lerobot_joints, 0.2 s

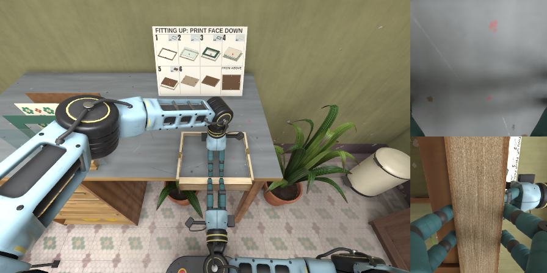R joints 10 24 -89 100 -79 -87 104, 362 -33 867, 100 -1 -1, 1 0 100, 47, tips 18 -32 131, 19 32 130, -19 32 130, -19 -32 131. L joints 84 0 -110 64 -86 70 -116, 490 -38 864, 0 0 -100, -100 1 0, 112, tips 19 90 117, 19 -87 118, -19 -88 118, -19 90 116. Torso joints 737. Base. Head 0 51. Camera 127 1 1431, 62 0 -78, 0 -100 0
{"right_j1.pos": 10.3, "right_j2.pos": 23.8, "right_j3.pos": -89.0, "right_j4.pos": 99.8, "right_j5.pos": -79.3, "right_j6.pos": -86.7, "right_j7.pos": 103.6, "right_grip.pos": 42, "right_thumb_x.pos": 18.2, "right_thumb_y.pos": -32.0, "right_thumb_z.pos": 130.7, "right_index_x.pos": 18.6, "right_index_y.pos": 31.6, "right_index_z.pos": 130.3, "right_middle_x.pos": -18.6, "right_middle_y.pos": 31.7, "right_middle_z.pos": 130.4, "right_ring_x.pos": -18.6, "right_ring_y.pos": -31.8, "right_ring_z.pos": 130.7, "left_j1.pos": 84.1, "left_j2.pos": -0.2, "left_j3.pos": -109.6, "left_j4.pos": 64.0, "left_j5.pos": -86.5, "left_j6.pos": 69.6, "left_j7.pos": -115.8, "left_grip.pos": 100, "left_thumb_x.pos": 18.6, "left_thumb_y.pos": 90.2, "left_thumb_z.pos": 117.0, "left_index_x.pos": 18.6, "left_index_y.pos": -87.5, "left_index_z.pos": 118.1, "left_middle_x.pos": -18.6, "left_middle_y.pos": -87.6, "left_middle_z.pos": 118.0, "left_ring_x.pos": -18.6, "left_ring_y.pos": 90.1, "left_ring_z.pos": 116.1, "t1.pos": 737.0, "forward.pos": 0.0, "left.pos": 0.0, "turn_left.pos": 0.0, "pan.pos": -0.1, "tilt.pos": 51.5}

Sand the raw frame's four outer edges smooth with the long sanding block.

{"right_j1.pos": 10.2, "right_j2.pos": 35.7, "right_j3.pos": -87.8, "right_j4.pos": 106.9, "right_j5.pos": -79.4, "right_j6.pos": -85.1, "right_j7.pos": 108.2, "right_grip.pos": 29, "right_thumb_x.pos": 18.1, "right_thumb_y.pos": -9.9, "right_thumb_z.pos": 124.9, "right_index_x.pos": 19.6, "right_index_y.pos": -1.4, "right_index_z.pos": 118.3, "right_middle_x.pos": -17.6, "right_middle_y.pos": -2.4, "right_middle_z.pos": 118.4, "right_ring_x.pos": -19.6, "right_ring_y.pos": 3.5, "right_ring_z.pos": 117.7, "left_j1.pos": 83.8, "left_j2.pos": 0.0, "left_j3.pos": -110.5, "left_j4.pos": 65.1, "left_j5.pos": -87.5, "left_j6.pos": 68.5, "left_j7.pos": -114.3, "left_grip.pos": 100, "left_thumb_x.pos": 18.6, "left_thumb_y.pos": 113.1, "left_thumb_z.pos": 84.6, "left_index_x.pos": 18.6, "left_index_y.pos": -117.9, "left_index_z.pos": 71.5, "left_middle_x.pos": -18.6, "left_middle_y.pos": -118.0, "left_middle_z.pos": 71.6, "left_ring_x.pos": -18.6, "left_ring_y.pos": 117.5, "left_ring_z.pos": 72.3, "t1.pos": 736.4, "forward.pos": 0.0, "left.pos": -0.1, "turn_left.pos": 0.0, "pan.pos": -0.3, "tilt.pos": 51.3}
